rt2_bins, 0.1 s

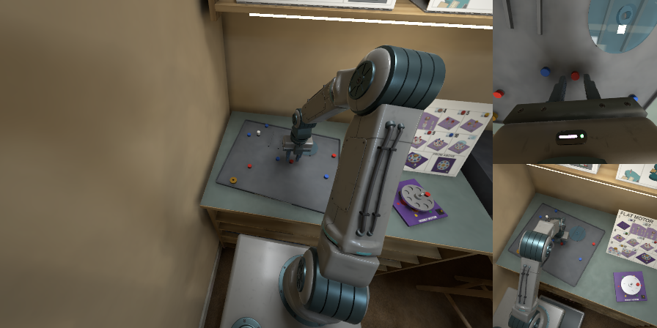R 536 53 39, 1 0 -100, 14 -99 0, 34. Base. Camera -4 163 683, 59 11 -80, 18 -98 0

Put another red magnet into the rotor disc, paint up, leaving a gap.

0 128 128 125 128 128 128 177 128 128 128
